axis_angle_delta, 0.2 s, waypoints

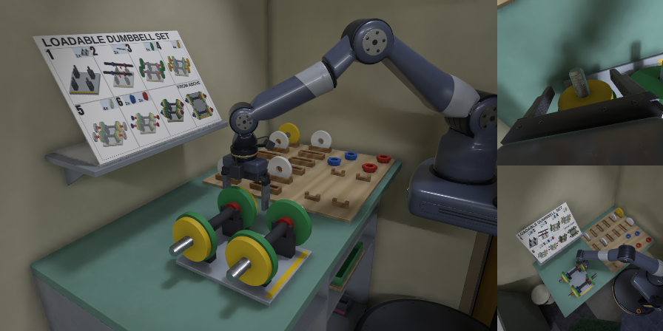R 509 390 88, 0 1 -100, -100 1 0, 110. Base. Camera 25 1067 517, 53 -76 -37, -83 -56 -3

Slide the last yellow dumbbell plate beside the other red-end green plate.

position: 0.2 -2.6 1.6
base: 0.0 0.0 0.0
